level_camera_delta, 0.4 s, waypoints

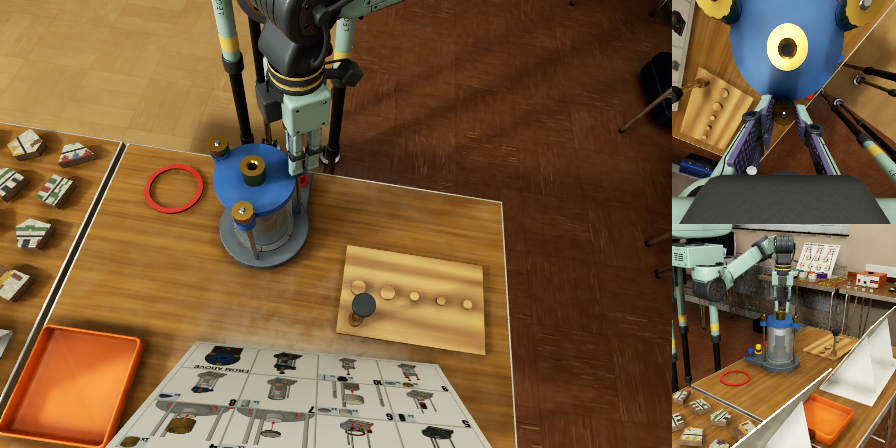R -18 471 338, 1 100 0, -44 0 90, 28. Base. Camera 1457, 7 90 42, 100 -8 0

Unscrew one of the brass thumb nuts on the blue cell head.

R500500501500535500515 B500500500
